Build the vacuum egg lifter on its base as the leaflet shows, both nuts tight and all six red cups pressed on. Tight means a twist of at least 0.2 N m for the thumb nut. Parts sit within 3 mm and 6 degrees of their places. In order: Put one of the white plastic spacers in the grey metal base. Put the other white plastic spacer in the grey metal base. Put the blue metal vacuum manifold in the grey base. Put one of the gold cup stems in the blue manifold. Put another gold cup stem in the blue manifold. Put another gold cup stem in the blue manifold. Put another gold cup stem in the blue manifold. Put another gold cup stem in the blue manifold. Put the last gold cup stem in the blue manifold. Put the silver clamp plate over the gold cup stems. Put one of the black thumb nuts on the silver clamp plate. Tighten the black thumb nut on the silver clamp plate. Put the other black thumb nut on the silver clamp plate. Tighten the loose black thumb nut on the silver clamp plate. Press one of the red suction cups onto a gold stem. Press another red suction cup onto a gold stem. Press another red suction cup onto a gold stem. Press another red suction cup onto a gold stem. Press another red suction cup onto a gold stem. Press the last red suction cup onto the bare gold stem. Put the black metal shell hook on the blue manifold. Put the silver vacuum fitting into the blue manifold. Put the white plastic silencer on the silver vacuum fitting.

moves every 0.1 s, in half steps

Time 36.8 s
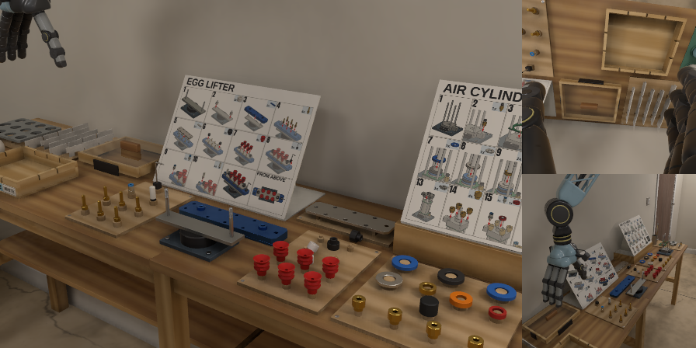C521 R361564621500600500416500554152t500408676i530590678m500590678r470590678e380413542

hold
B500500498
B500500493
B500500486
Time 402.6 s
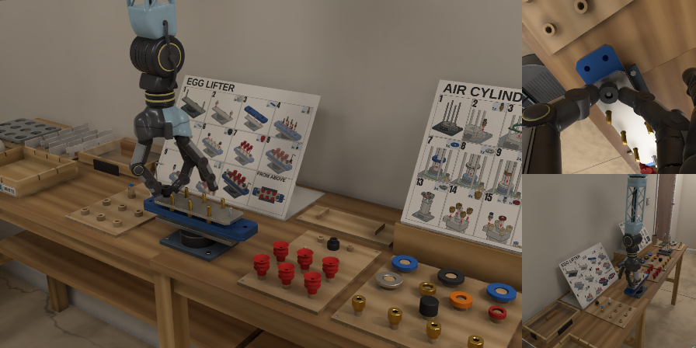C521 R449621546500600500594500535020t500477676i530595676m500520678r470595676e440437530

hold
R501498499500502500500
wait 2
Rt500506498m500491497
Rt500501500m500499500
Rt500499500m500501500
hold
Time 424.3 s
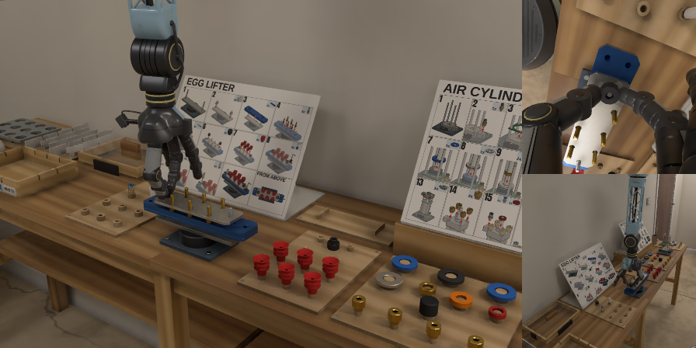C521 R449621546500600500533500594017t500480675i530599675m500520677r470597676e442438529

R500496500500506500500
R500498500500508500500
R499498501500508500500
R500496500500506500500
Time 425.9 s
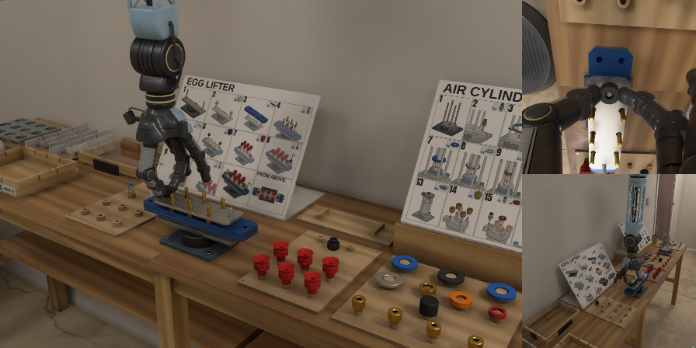C521 R449621546500600501559500580017t500479675i530599675m500520677r470597676e442438529

R500498500499516499500
R500498500499516499500
R501498501500516500500
R501498501499516501500
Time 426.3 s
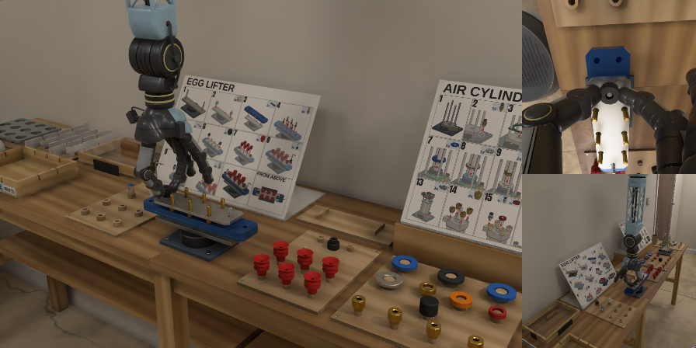C521 R449621546500600501567500574017t500479675i530599675m500520677r470597676e441438530

R500498500500516500500
R500498500500514500500
R500500500500498500500
hold
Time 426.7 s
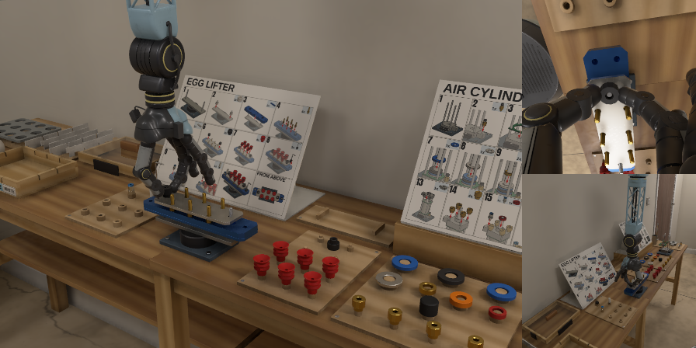C521 R449621546500600501571500570017t500479675i530599675m500520677r470597676e441438530

hold
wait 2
Rt500521491i500499500m500467485r500499500
Rt500506498i500499500m500490497
Rt500499500i500501500m500499500r500501500
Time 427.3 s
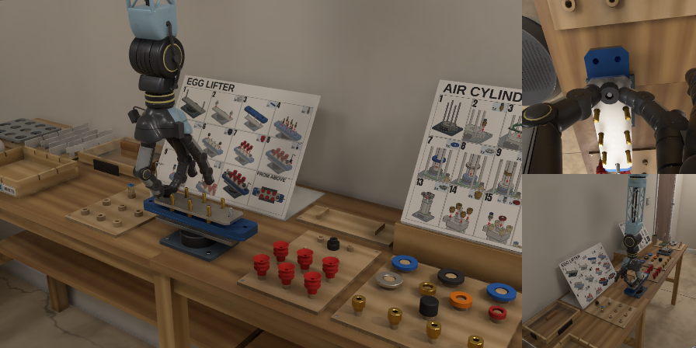C521 R449621546500600501570500571018t500479675i530598675m500520678r470595676e441438530

Ri500501500m500500499r500501500
R500500500499500501500m500500499
Rt500500499m500500499
Rt500497500m500502500
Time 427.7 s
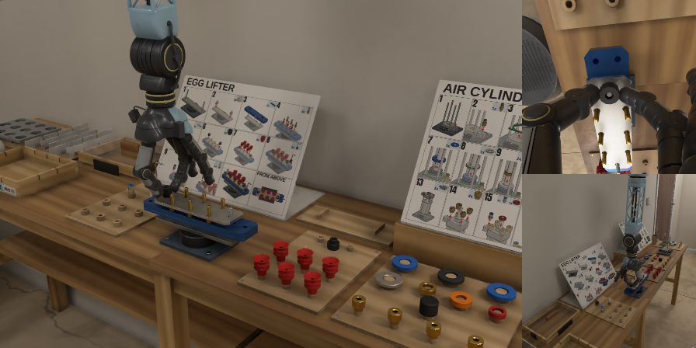C521 R449621546499600500570500571022t500477675i530599675m500522678r470597676e441438530

Rt500494500i500509494m500505500r500510494
Rt500494500i500517489m500505500r500516491
Rt500496500i500519487m500503500r500516490
Rt500499500i500515489r500515490
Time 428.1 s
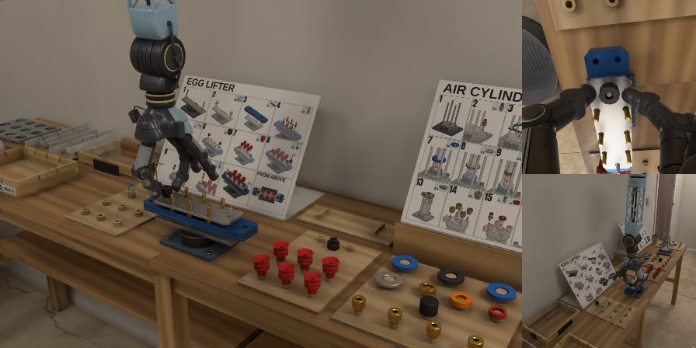C521 R449621546499600500570500571032t500471675i530614665m500527678r470611668e441438530

Ri500509493r500511491
Ri500505495r500509492
hold
Ri500502498r500504497
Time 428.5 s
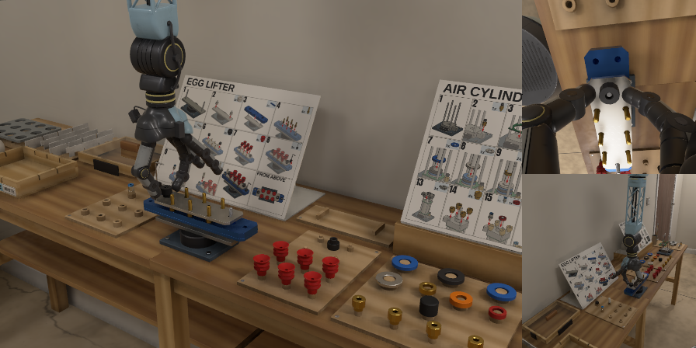C521 R449621546499600500570500571032t500471675i530621660m500527678r470623658e441438530

hold
R500494500
R499486499
R499474499
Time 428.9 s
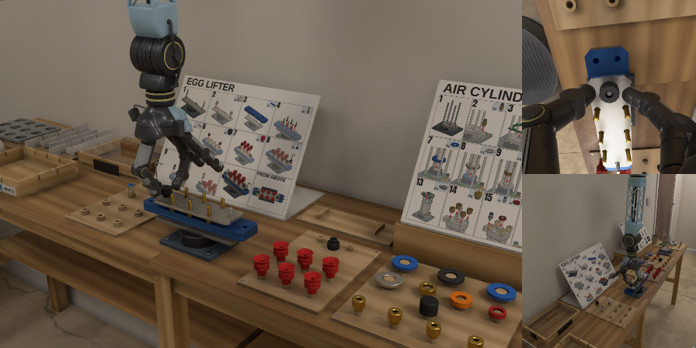C521 R448620546499600500570500571032t500471675i530623659m500527678r470625657e441436529

R501466499
R506462497
R514462495
R533472491499496496500
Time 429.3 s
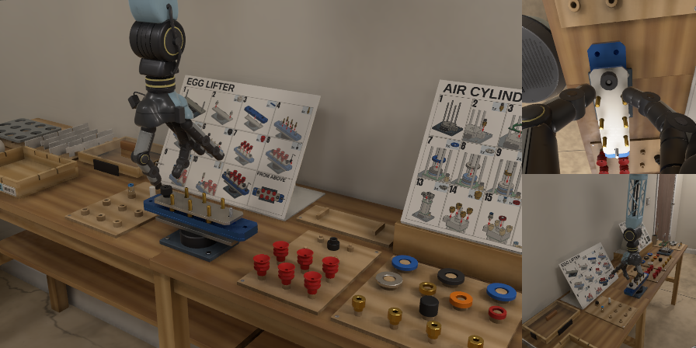C521 R450612545500600500570500571032t500471675i530623659m500527678r470625657e441429527

R551486485497490494500t500499500m500501500
R567496481496488493500
R583502477496488493500
R586504475496486493500
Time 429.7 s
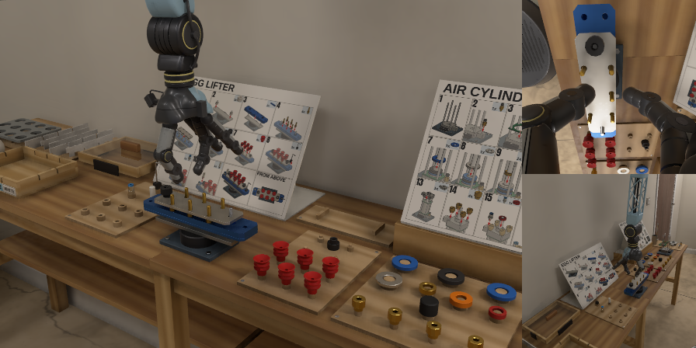C521 R464611541505600498564499577034t500470676i530623659m500528678r470625657e444428525

R584504476497486491500t500499500m500501500
R582504476497486491500
R580506477497486491500t500499500
R583506477496488490500
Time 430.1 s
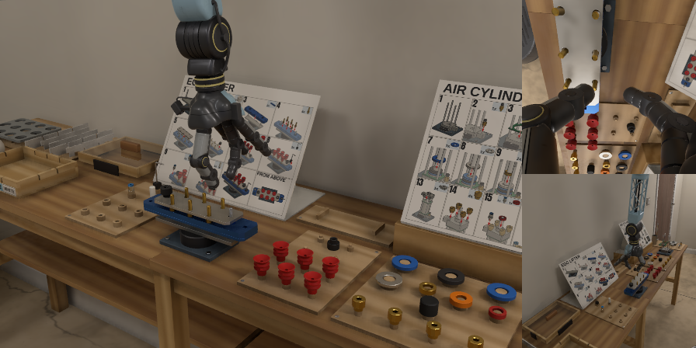C521 R481612536510599497555497583035t500470676i530623659m500528678r470625657e451431522

R583508477496488490500
R583506477497486491500
R583504477497486491500t500498500m500501500
R582504476496486490500
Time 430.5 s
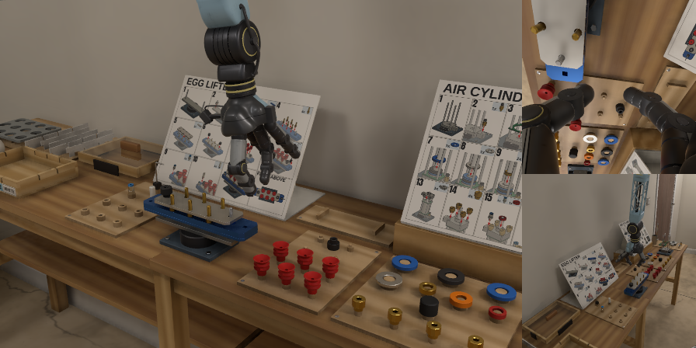C521 R500613531517599496547496588036t500469676i530623659m500529678r470625657e457434520

R581504479496486490500m500502500
R584504479497488491500
R586508478497488491500
R579522479497488491500
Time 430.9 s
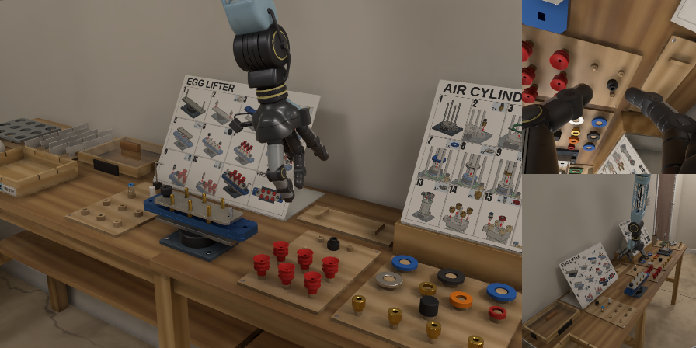C521 R518614527523597495538496593039t500468676i530623659m500530678r470625657e463439517

R564538484499492493500
R550552492
R537558496
R527556497
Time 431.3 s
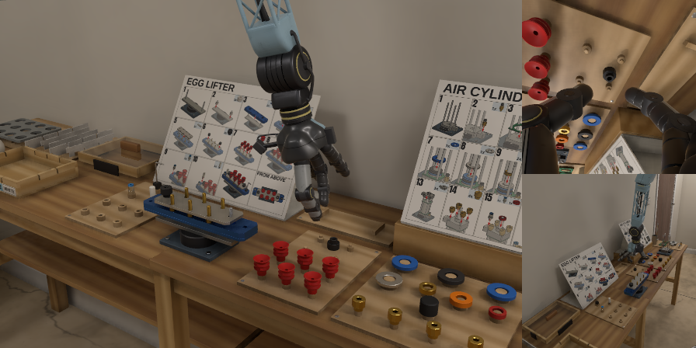C521 R529624525526597495534496594040t500468676i530623659m500531678r470625657e470450515

R520548495
R516540496
R514532498
R510524496
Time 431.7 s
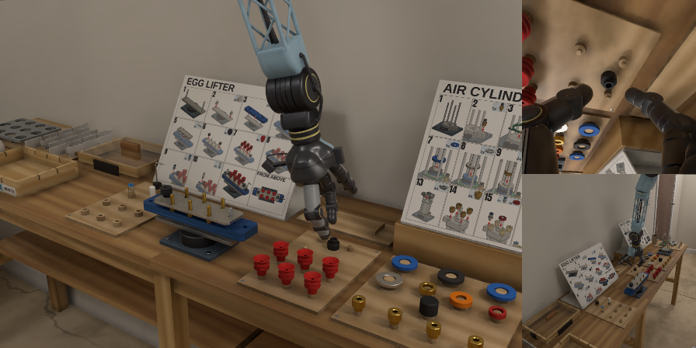C521 R533633524526596495534496594040t500468676i530623659m500531678r470625657e473460514

R507514499
hold
hold
Ri500502498
R500502500t500501500m500499500
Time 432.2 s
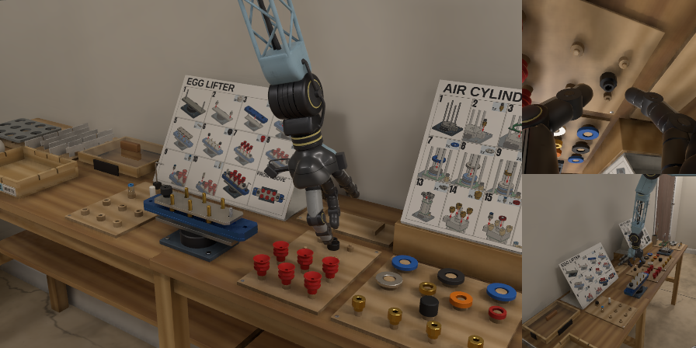C521 R534635524526596495534495594040t500468676i530623659m500531678r470625657e474462513

R501506499t500505499i500500499m500492498r500498502
R503510497t500502500i500502498m500499500r500499500
R504510499t500502500m500497500
R503510500t500508498i500501499m500489497r500498502
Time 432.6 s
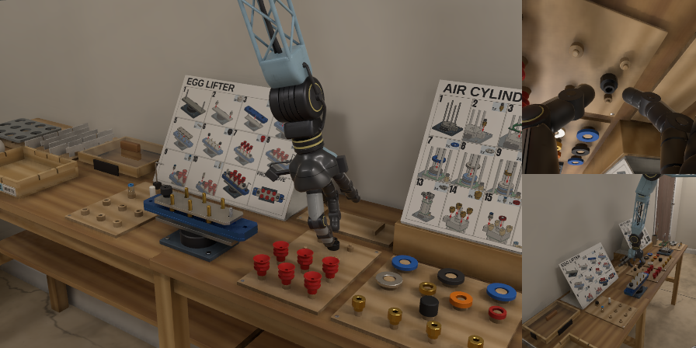C521 R535637523526596495534495594034t500470675i530620661m500527677r470621660e474464513

R503510500t500501501i500504496m500499501r500504496
R503510500t500504499i500503497m500495499r500504496
R503510500t500498501i500505496m500505502r500505496
R501508499m500504501r500503497
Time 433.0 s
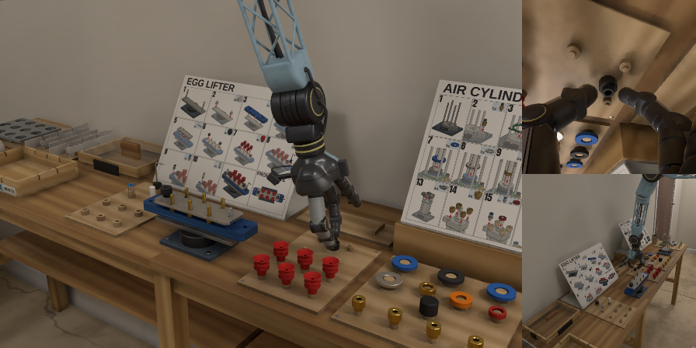C521 R535639523526596495534495594025t500474675i530619662m500522677r470620661e475466512

R500506500
R500504500i500504496r500505496
Rt500499500r500505496
R500502500i500503497
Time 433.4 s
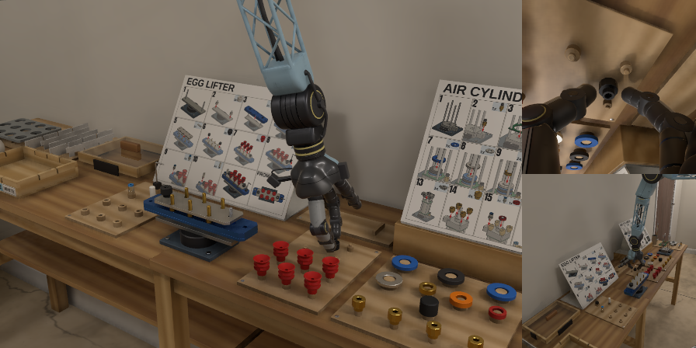C521 R535640523526596495534495594030t500472676i530622660m500526678r470622660e475467512

R500504500i500505496r500503497
R500506500
R500504500i500502498
R500502500
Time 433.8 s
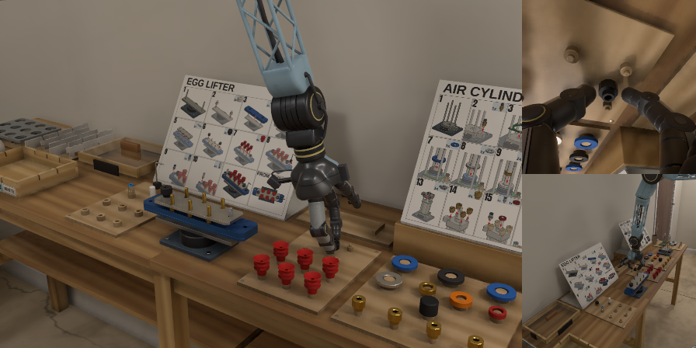C521 R535641523526596495534495594031t500472676i530625656m500526678r470625657e475468512

R500504500
hold
R500500500
hold
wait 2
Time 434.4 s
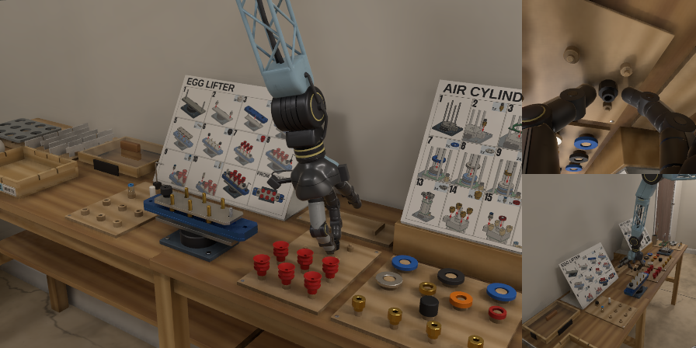C521 R536641523526596495534495594031t500472675i530625657m500526678r470625657e475468512

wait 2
Rt500501500m500499500
Ri500499501m500497499r500499501
Rt500504499i500494505m500493498r500493506
Rt500506499i500493506m500491498
Ri500492506m500492498r500492506
Rt500505499i500492506m500493499r500492506
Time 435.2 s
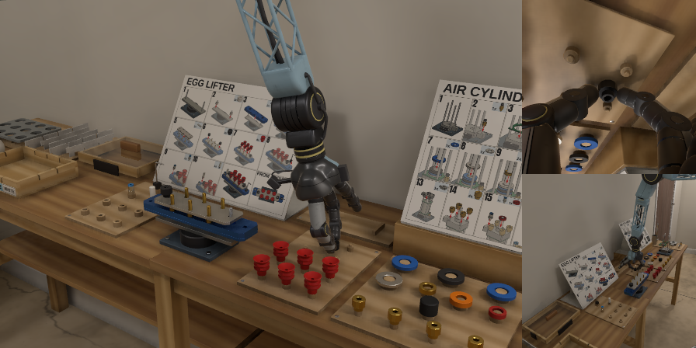C521 R536642523526596495534495594021t500475675i530618663m500520676r470618663e475468512

Rt500506499i500492506r500492506
Ri500492505m500493498r500492505
Ri500492505r500492505
Rt500506498i500492505m500492497r500492505
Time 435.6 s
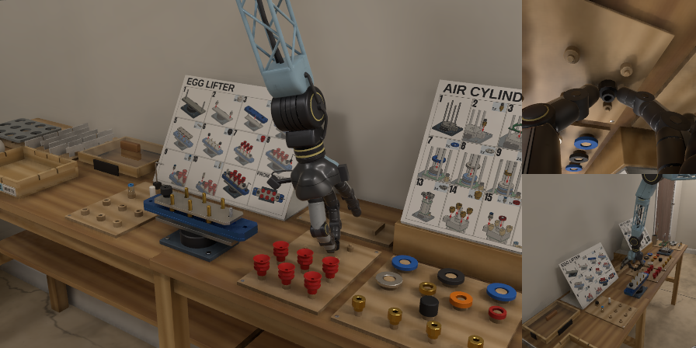C521 R535641523526596495534495594020t500476675i530608669m500519677r470608670e475468512

Ri500492505r500492505
R500500500i500492505m500492498r500492504
R500496500
R500492500i500497501r500496502
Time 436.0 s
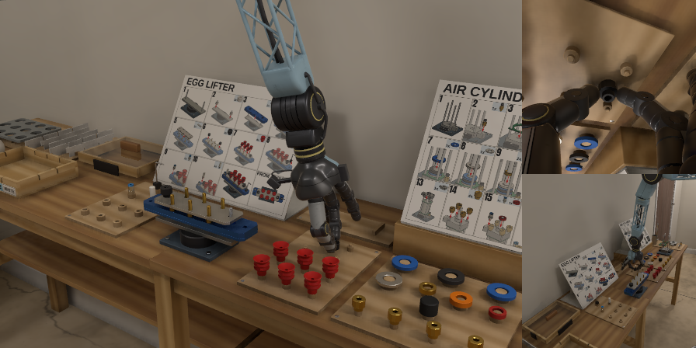C521 R535641523526596495534495594020t500476675i530599675m500519677r470598675e475468512

R499488499r500497501
R499486499
R500484500t500505499i500498500
R501484501m500494498
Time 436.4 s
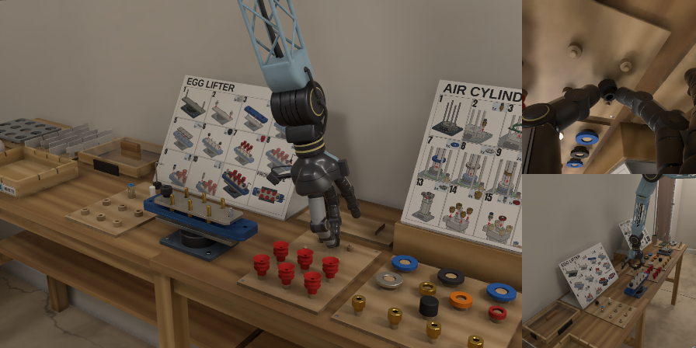C521 R535638523526596495534495594017t500478675i530597675m500518677r470595676e475465512

Rt500502500i500501499m500497499r500503499
Rt500501500i500507497m500498499r500508496
Ri500510496r500510495
R500498500i500509495r500509495
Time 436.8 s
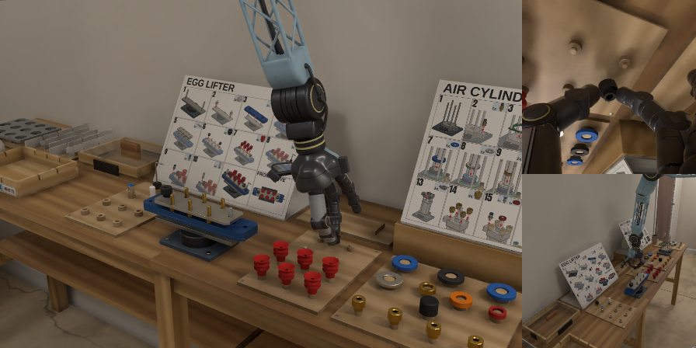C521 R536637523526596495534495594018t500477675i530602673m500518677r470602673e475464512

Ri500506497r500506496
hold
Rt500502500i500503498r500503499
R499498501
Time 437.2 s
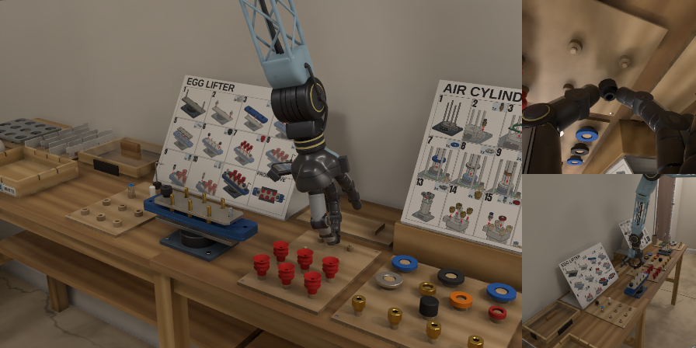C521 R535637523526596495534495594018t500477676i530608669m500518677r470608669e475464512

R496496504
R496492507t500503499
R494492508501502499500r500501499
R491494511503506497500
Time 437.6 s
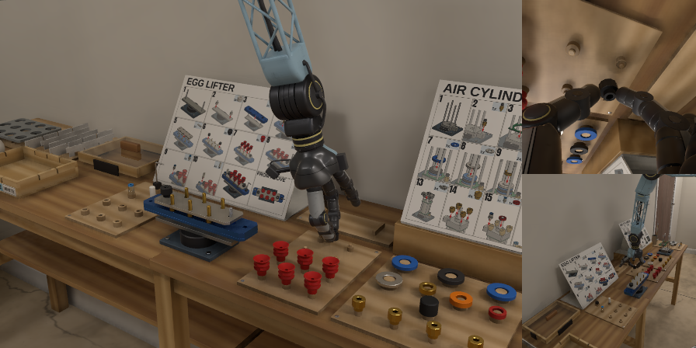C521 R535636525527596496535495594018t500477676i530609668m500518677r470609669e473463513

R487498512506512497500
R485498514507516496500m500496499r500499500
R485500514506516495500t500503499i500498501m500495499r500498501
R487500515506516495500t500504499i500496502m500494499r500496503
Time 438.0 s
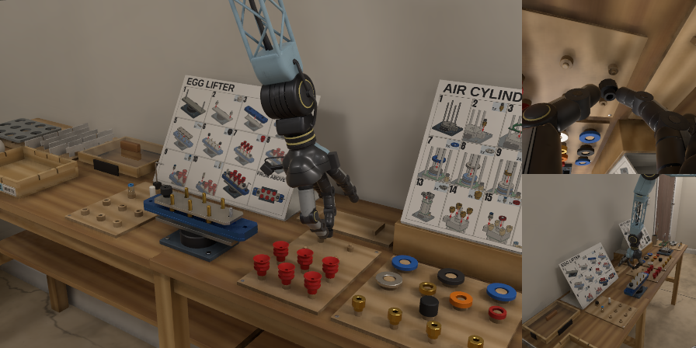C521 R532635527529596497544489589017t500478676i530609669m500518677r470609669e469463517

R488500514506514497500i500495503m500494498r500495503
R491500508504512496500t500505499i500496503m500493498r500495503
R494502505503508497500i500495503r500496502
R493502507501504499500m500494498r500497502
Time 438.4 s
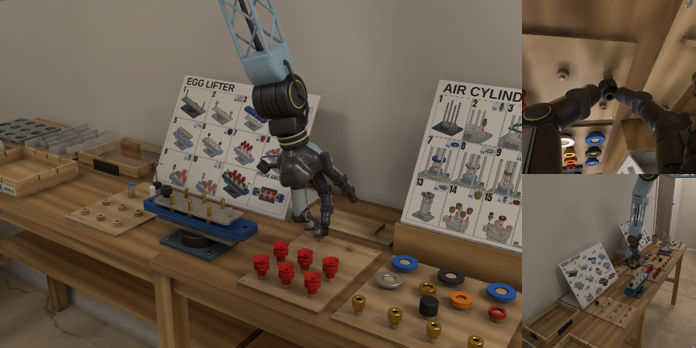C521 R530636530531595498551485585016t500478676i530603672m500518677r470604672e464464520

R497500506501504499500t500504499i500498501m500495499
R499500501t500503499i500503499m500497499r500502499
Ri500505497r500504497
Ri500505497r500505497
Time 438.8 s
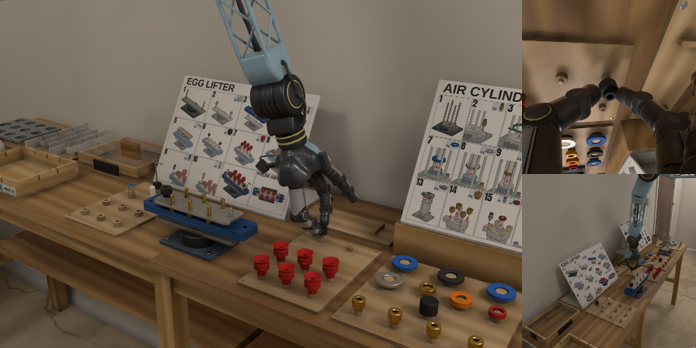C521 R529636530531595498553484584017t500478676i530604672m500518678r470604672e463464521

Rt500502499i500504497m500496498r500505497
hold
R499502499
R497504500
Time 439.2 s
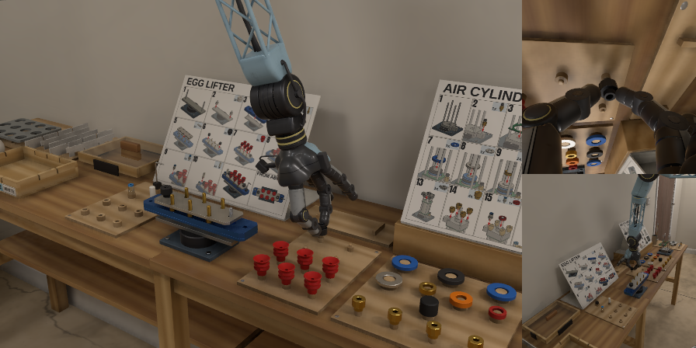C521 R529636530531595498553485584017t500478676i530608669m500518677r470608669e463464521

hold
R500504500
hold
R500504500
